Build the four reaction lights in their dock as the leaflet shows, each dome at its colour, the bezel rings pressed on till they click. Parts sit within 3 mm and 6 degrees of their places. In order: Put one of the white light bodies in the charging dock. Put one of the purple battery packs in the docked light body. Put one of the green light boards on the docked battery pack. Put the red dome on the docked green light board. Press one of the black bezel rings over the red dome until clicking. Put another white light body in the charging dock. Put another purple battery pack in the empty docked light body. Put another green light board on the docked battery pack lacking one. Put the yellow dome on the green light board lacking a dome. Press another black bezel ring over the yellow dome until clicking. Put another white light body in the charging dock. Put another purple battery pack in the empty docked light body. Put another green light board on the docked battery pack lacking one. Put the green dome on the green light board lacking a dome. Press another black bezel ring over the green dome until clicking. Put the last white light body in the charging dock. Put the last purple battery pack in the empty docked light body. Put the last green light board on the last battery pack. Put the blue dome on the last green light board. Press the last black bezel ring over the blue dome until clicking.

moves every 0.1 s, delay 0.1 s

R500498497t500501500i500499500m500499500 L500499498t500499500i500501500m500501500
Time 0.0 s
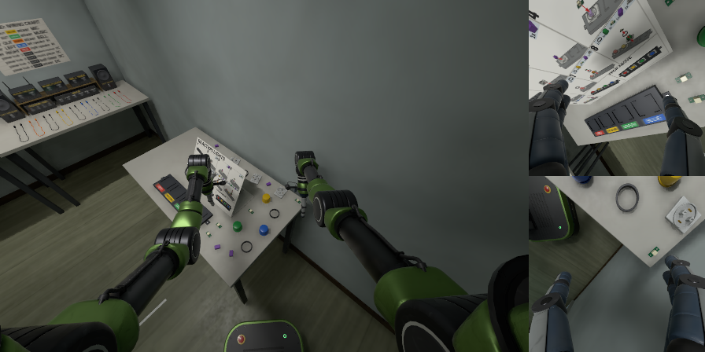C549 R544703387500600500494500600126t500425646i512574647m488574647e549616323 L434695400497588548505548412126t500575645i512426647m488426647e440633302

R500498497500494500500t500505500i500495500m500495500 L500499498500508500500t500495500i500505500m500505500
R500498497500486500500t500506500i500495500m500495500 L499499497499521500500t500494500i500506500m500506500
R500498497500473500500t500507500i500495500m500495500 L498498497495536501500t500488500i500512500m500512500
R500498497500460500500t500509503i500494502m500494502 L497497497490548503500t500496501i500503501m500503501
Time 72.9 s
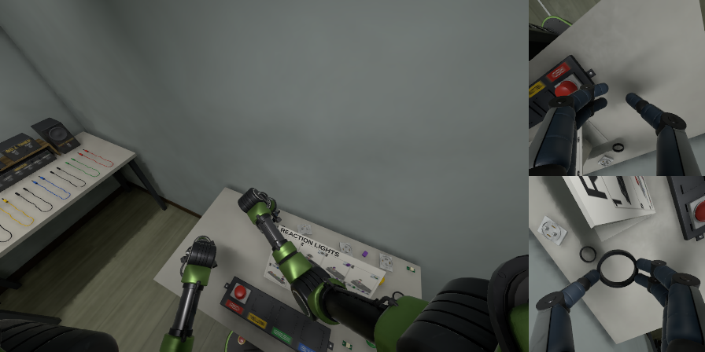C549 R503703356507599489428498430048t500468644i512535646m488532646e534650277 L443709320500600500454500589024t500521645i512480647m488479647e442655218

R479509473503476504500
R481512471503475505500
R482515468503474505500
R482518462503472506500
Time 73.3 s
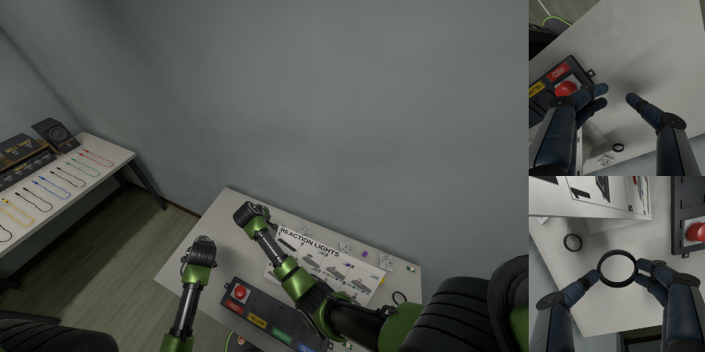C549 R496706348506600494449498414048t500468644i512535646m488532646e538653268 L443709320500600500454500589024t500521645i512480647m488479647e442655218

R482522455503469506500
R481527444502466506500
R479531434502463506500
R475534426501464505500
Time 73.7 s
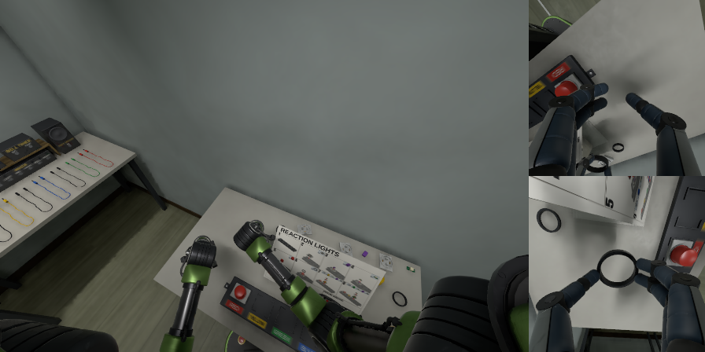C549 R490713335501600498481498402048t500468644i512535646m488532646e546656256 L443709320500600500454500589024t500521645i512480647m488479647e442655218

R473535422501466503500
R470534424501472501500
R470531431501477499500
R474526446500484499500
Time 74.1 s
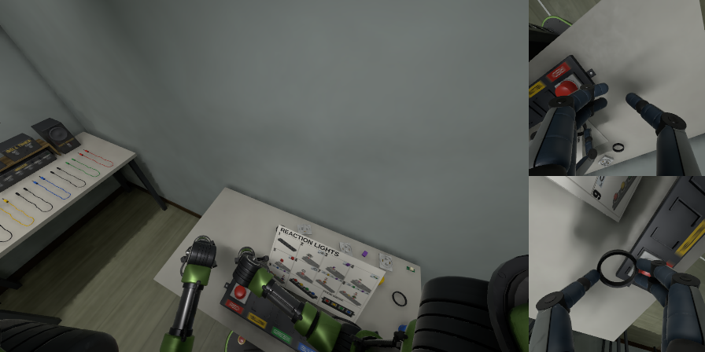C549 R481724311499600500519500402048t500468644i512535646m488532646e556657246 L443709320500600500454500589024t500521645i512480647m488479647e441655219

R480520462500490499500
R487513478
R493507489500498500500
R498502496500499500500
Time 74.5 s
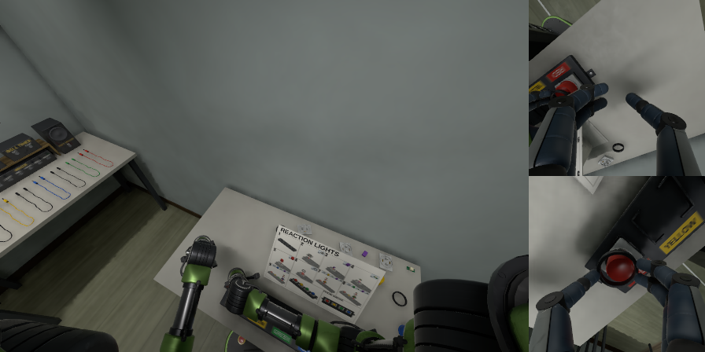C549 R474731297500600500533500406048t500468644i512535646m488532646e557657246 L443709320500600500454500589024t500521645i512480647m488479647e442655219

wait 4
R501500499
hold
hold
R499504499499500499500
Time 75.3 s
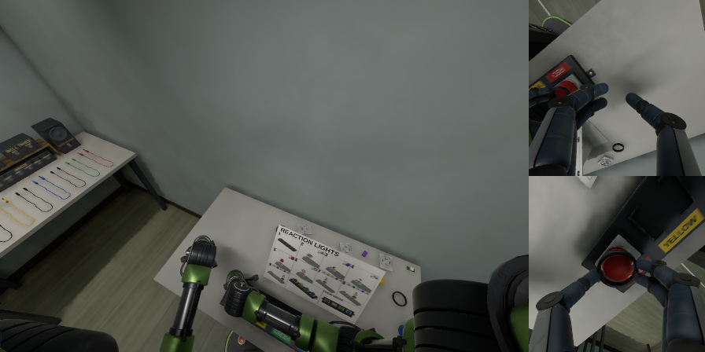C549 R473732296500600500534500406048t500468644i512535646m488532646e557657246 L443709320500600500454500589024t500521645i512480647m488479647e442655219

R498509499
R497517500
R498523500
R499524500
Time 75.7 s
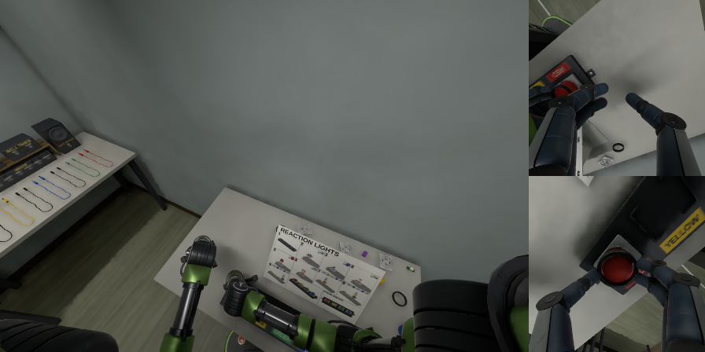C549 R473734296501600499534499406048t500468644i512535646m488532646e555657247 L443709320500600500454500589024t500521645i512480647m488479647e442655219

R501522499
R501514499t500520496m500484496
hold
R501504499
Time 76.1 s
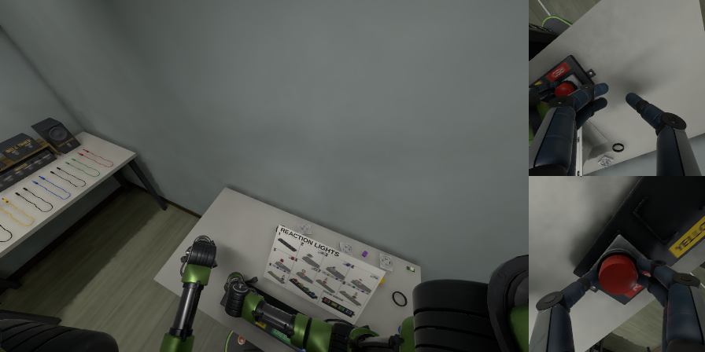C549 R472741296501600499534499406048t500468644i512535646m488532646e553657248 L443709320500600500454500589024t500521645i512480647m488479647e442655219

hold
L500500500
hold
R501501499
R501498499
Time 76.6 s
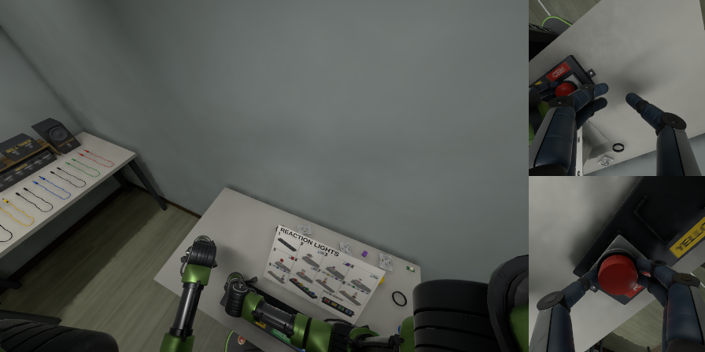C549 R472741296501600499534499406048t500468645i512534646m488531646e552657248 L443709320500600500454500589024t500521645i512480647m488479647e442655219

R501496499
hold
hold
hold
